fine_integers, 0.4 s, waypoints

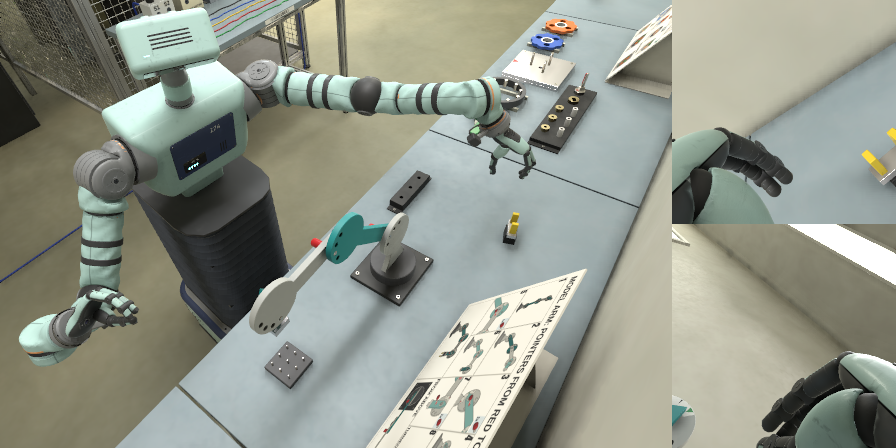R 507 -382 229, 90 44 0, -18 38 91, 3, tips 12 32 104, 18 47 105, 4 47 105. L 758 410 139, 1 -2 -100, -87 -50 0, 50, tips 13 -8 104, 17 -71 105, 3 -71 105. Base. Camera 1019 -381 831, -49 45 -75, 72 69 -6
50667,-38220,22943,5769,16187,12233,293,1228,3168,10442,1785,4742,10547,359,4699,10515,75754,41030,13919,27065,-15650,292,5038,1269,-803,10448,1748,-7108,10514,321,-7092,10519,0,0,0

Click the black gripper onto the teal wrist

50445,-38185,23065,5771,16183,12238,311,1223,3179,10440,1782,4724,10541,361,4643,10535,75502,41037,14059,27083,-15675,323,5066,1275,-787,10447,1744,-7145,10513,325,-7104,10521,1096,1,-141
